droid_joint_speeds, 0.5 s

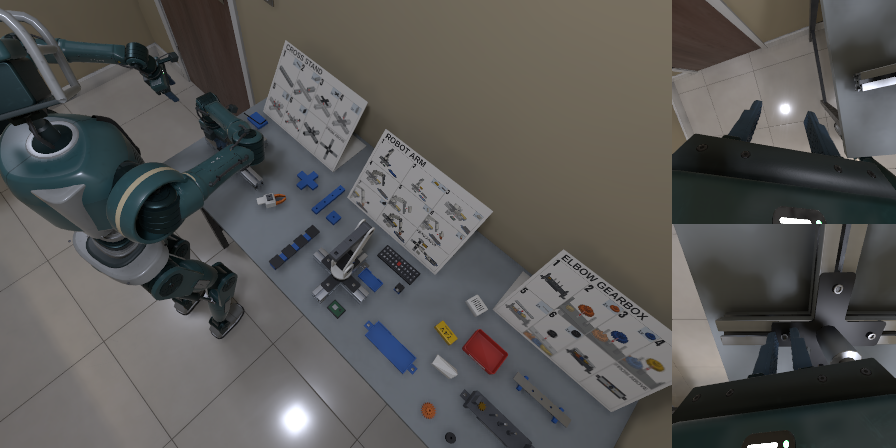R joints 73 3 -99 71 -103 75 72, 453 45 58, -1 0 -100, 0 -100 0, 18. L joints 78 60 -90 110 -117 73 13, 494 276 169, 34 4 -94, -62 -74 -26, 60. Torso joints 465. Base. Camera -97 -740 1158, 41 20 -89, 53 -85 5

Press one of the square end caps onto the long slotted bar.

[0.08, -0.02, -0.12, 0.00, 0.09, -0.08, -2.22, 0.84, 0.00, 0.00, 0.00, 0.00, 0.00, 0.00, 0.00, 0.46, 0.000, 0.000, 0.000, 0.000]
